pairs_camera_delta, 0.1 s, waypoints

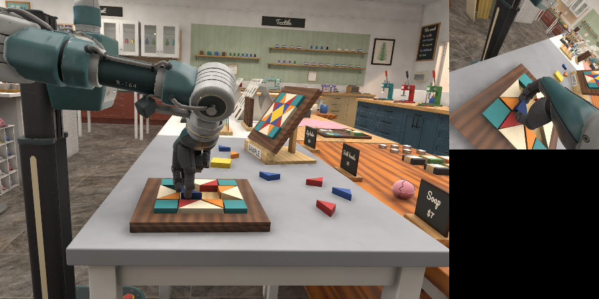R -78 77 630, -5 97 22, -35 -23 91, 25, tips 15 26 124, 24 64 126, 6 66 126, -10 42 56, -22 42 51. Base. Camera 261, 5 -97 -22

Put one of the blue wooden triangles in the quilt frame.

position x=-6 y=+2 z=-8 rotation rx=+0.0 ry=+0.0 rz=-0.1 grip=-15 thumb thumb_x=+1 thumb_y=+9 thumb_z=-2 index index_x=-1 index_y=-3 index_z=+0 middle middle_x=+0 middle_y=-5 middle_z=-1 ring ring_x=+0 ring_y=-1 ring_z=+1 little little_x=+0 little_y=+0 little_z=+0 | base forward=+0 left=+0 turn_left=+0.0
